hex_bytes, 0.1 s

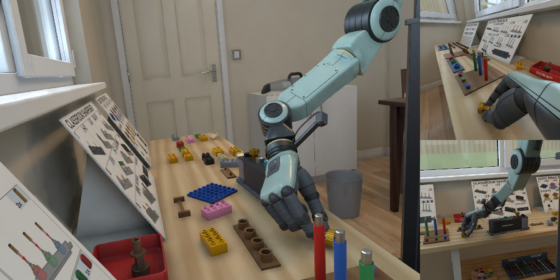R 169 304 542, 44 82 -37, -65 0 -76, 2, tips 19 40 148, 22 69 150, 8 54 76, -13 52 68. Base. Camera 325, -2 21 98, 100 9 0

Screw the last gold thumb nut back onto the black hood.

7F2800805800800800FFF800800800800800800800800800800800800800800800
